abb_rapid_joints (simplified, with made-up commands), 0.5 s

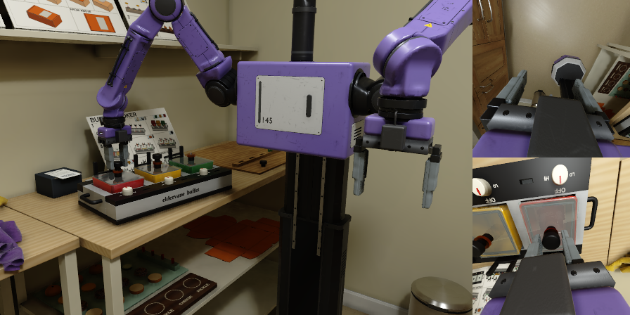R joints 153 16 -53 123 33 -36 -149, 269 -532 151, 0 0 -100, 99 -12 0, 41. L joints 168 35 2 114 -21 -70 36, 441 340 271, 0 0 -100, 0 -100 0, 94. Torso joints 844. Base. Camera 1078 453 472, -82 -53 -24, -55 84 1
T_ROB_R: MoveAbsJ [153.1,16.0,-52.8,123.1,33.4,-35.6,-149.0], v10, fine, tool0;
T_ROB_R: g_MoveTo 40.7;
T_ROB_L: MoveAbsJ [168.2,34.5,1.7,114.0,-20.9,-70.5,36.4], v10, fine, tool0;
T_ROB_L: g_MoveTo 94.0;
Set_torso [844.3];
Set_base [0.0,0.0,0.0];

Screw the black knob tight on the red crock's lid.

T_ROB_R: MoveAbsJ [153.6,16.3,-52.8,123.4,32.4,-35.2,-152.1], v10, fine, tool0;
T_ROB_R: g_MoveTo 0.7;
T_ROB_L: MoveAbsJ [168.2,34.5,1.6,114.1,-21.0,-70.4,36.4], v10, fine, tool0;
